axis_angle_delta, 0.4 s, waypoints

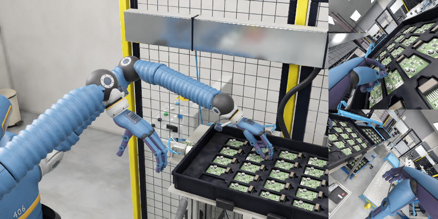R 633 24 253, 0 0 -100, 100 0 0, 116, tips 15 -27 139, 23 111 142, 6 111 142, -11 111 137. L 839 532 32, 26 -2 -97, -96 -4 -26, 0, tips 24 -71 137, 25 -93 145, 7 -34 81, -9 -31 70. Camera 1153 -809 885, -42 79 -44, 89 46 -2

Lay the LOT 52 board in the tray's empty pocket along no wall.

right position: 0.0 0.0 0.0; rotation: 0.72 -0.69 -0.10 0.1
left position: 0.1 -0.2 0.0; rotation: 0.07 0.99 -0.15 0.1; thumb: 0.1 -0.3 -0.1; index: 0.0 0.3 0.0; middle: -0.1 0.0 0.0; ring: 0.0 0.0 0.0
